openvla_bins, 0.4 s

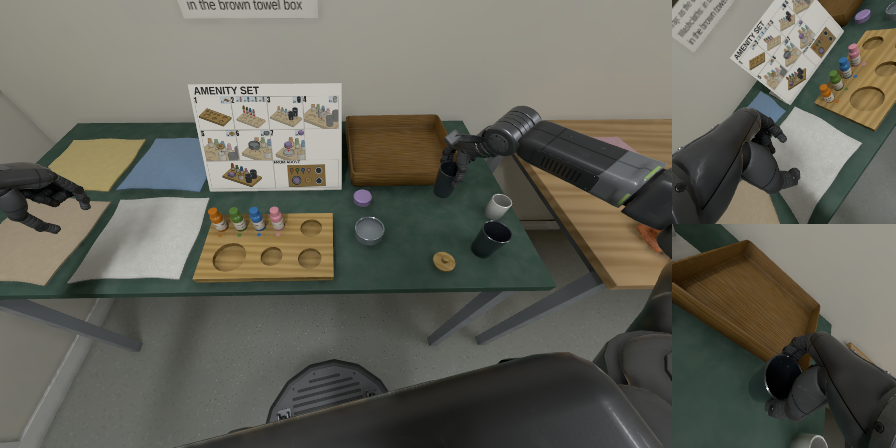R 318 -144 708, 0 60 80, -4 -80 60, 57, tips 15 7 124, 24 80 125, 6 79 125, -10 43 56, -22 41 51. L -498 -16 473, 0 60 80, -38 74 -55, 27, tips 15 -18 124, 16 -76 125, 6 -43 74, -10 -40 66, -21 -39 60. Base. Head -12 52. Camera 594, 0 -60 -80

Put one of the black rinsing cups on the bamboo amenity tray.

101 128 112 128 122 118 113 128 128 128 128 128 128 128 128 128 128 128 128 128 128 128 128 128 128 128 128 128 71 128 128 128 128 128 128 128 128 128 128 128 128 128 128 128 128 128 128 128 128
